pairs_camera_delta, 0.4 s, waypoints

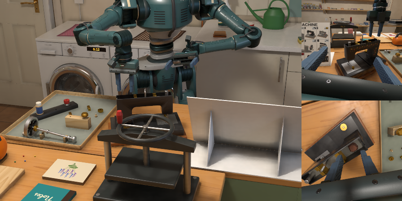R -103 -49 1732, 2 91 42, -96 -9 26, 42. L 127 -154 1909, -37 45 -81, -90 6 44, 110. Base. Camera 888, -3 -91 -42

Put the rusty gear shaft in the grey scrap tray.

R: position x=-1 y=+7 z=+1 rotation rx=-0.6 ry=-19.1 rz=-8.8 grip=-5 | L: rotation rx=+0.1 ry=-0.1 rz=+0.1 | base forward=+0 left=+0 turn_left=+0.0
